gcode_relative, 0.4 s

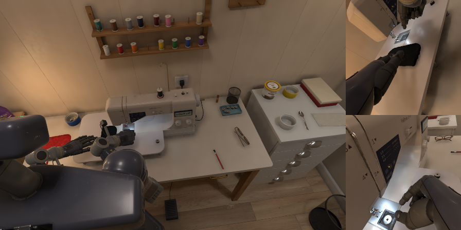R 472 -134 866, 69 9 -72, 10 -99 -3, 4, tips 15 33 125, 16 60 126, 6 44 74, -10 40 66, -21 39 59. L 378 107 838, 14 -7 -99, -68 72 -15, 29, tips 56 -104 74, 27 -144 97, 4 -153 101, -18 -145 98, -40 -123 85. Base. Camera -173 -343 1749, 64 -5 -77, -12 -99 -4

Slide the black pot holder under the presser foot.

T1 G91 G1 X-16.3 Y-21.8 Z19.2 A1.5 B-10.2 C5.2 S3.9
T2 G91 G1 X13.2 Y-14.6 Z-6.2 A0.1 B-0.2 C-2.0 S29.2
